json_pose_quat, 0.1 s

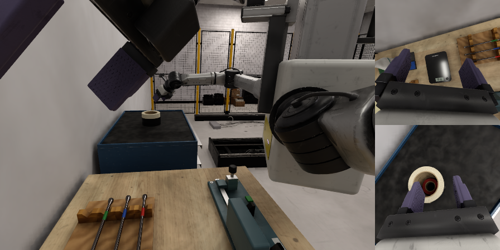R 670 -489 1120, 70 -27 -67, -36 -93 0, 56. L 286 463 1309, 61 34 -72, 9 -93 -36, 94. Base. Camera 155 578 1315, 28 -91 -30, -95 -30 1
{"right": {"position": [0.670, -0.489, 1.120], "rotation": [0.076, 0.897, -0.167, 0.401], "gripper": 0.056}, "left": {"position": [0.286, 0.463, 1.309], "rotation": [0.187, -0.927, 0.014, -0.325], "gripper": 0.094}, "base": [0.000, 0.000, 0.000]}

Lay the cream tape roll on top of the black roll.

{"right": {"position": [0.646, -0.479, 1.141], "rotation": [0.075, 0.898, -0.167, 0.401], "gripper": 0.092}}
